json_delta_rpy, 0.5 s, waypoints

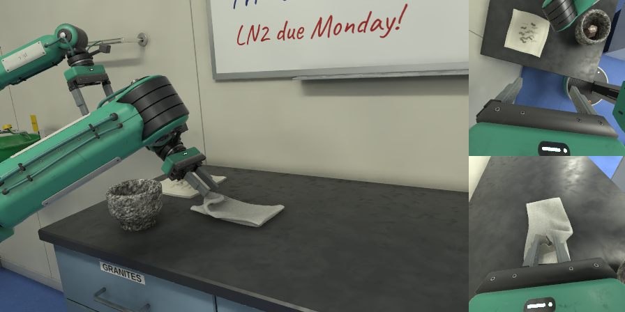R 624 -377 902, -3 -78 -62, -100 4 0, 30. L 620 -18 1106, 2 -31 -95, -100 -8 0, 100. Camera -113 -935 1228, 81 52 -26, 52 -85 -8

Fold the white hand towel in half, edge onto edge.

{"right": {"position": {"x": 0.3, "y": 10.1, "z": 46.0}, "rotation": {"roll": 10.6, "pitch": -0.5, "yaw": -0.1}, "grip": 0.59}, "left": {"position": {"x": 0.1, "y": 0.3, "z": 0.0}}}
